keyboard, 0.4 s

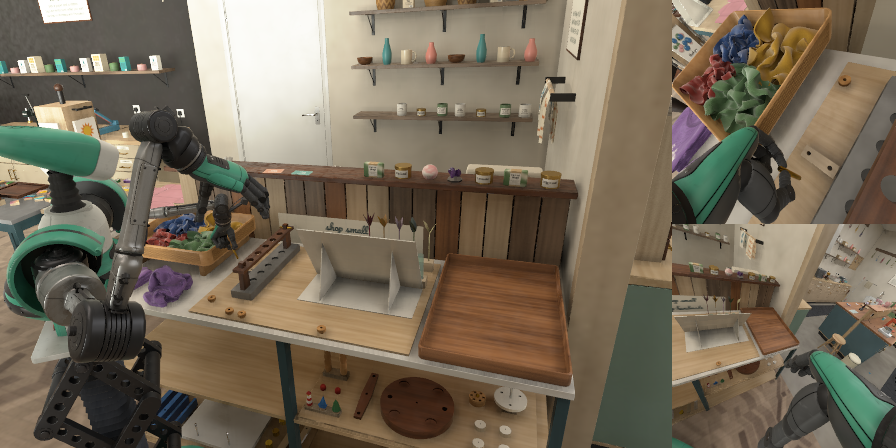R -217 320 819, -9 97 24, 94 1 33, 96, tips 15 -12 123, 21 106 124, 4 106 125, -13 107 122, -28 104 102. L -446 802 1627, 30 93 -19, 64 -34 -68, 0, tips 18 -35 106, 19 -54 108, 6 -45 63, -10 -42 57, -22 -42 51. Base. Camera 924, -2 40 92, 100 5 0

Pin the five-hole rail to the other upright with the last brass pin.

L> a11 r27 s48 k15 q7 l20
